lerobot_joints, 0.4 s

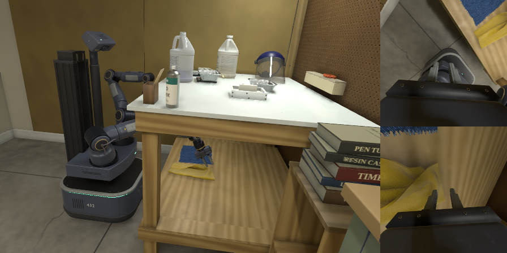R joints -45 98 -48 34 8 44 -51, 681 131 316, 53 -12 -84, 85 7 53, 31. L joints -29 -33 -15 122 -28 95 60, 200 301 626, 0 0 -100, 70 -71 0, 26. Torso joints 34. Camera 660 -1302 1124, -8 93 -35, 99 11 6
{"right_j1.pos": -44.5, "right_j2.pos": 97.9, "right_j3.pos": -48.0, "right_j4.pos": 34.5, "right_j5.pos": 8.3, "right_j6.pos": 43.9, "right_j7.pos": -50.5, "right_grip.pos": 28, "left_j1.pos": -29.1, "left_j2.pos": -33.0, "left_j3.pos": -15.4, "left_j4.pos": 122.2, "left_j5.pos": -27.5, "left_j6.pos": 95.2, "left_j7.pos": 60.0, "left_grip.pos": 23, "t1.pos": 34.0}

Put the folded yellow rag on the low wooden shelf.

{"right_j1.pos": -44.7, "right_j2.pos": 97.6, "right_j3.pos": -47.9, "right_j4.pos": 34.8, "right_j5.pos": 8.2, "right_j6.pos": 43.9, "right_j7.pos": -50.6, "right_grip.pos": 28, "left_j1.pos": -29.1, "left_j2.pos": -33.0, "left_j3.pos": -15.4, "left_j4.pos": 122.2, "left_j5.pos": -27.5, "left_j6.pos": 95.2, "left_j7.pos": 60.0, "left_grip.pos": 23, "t1.pos": 33.9}
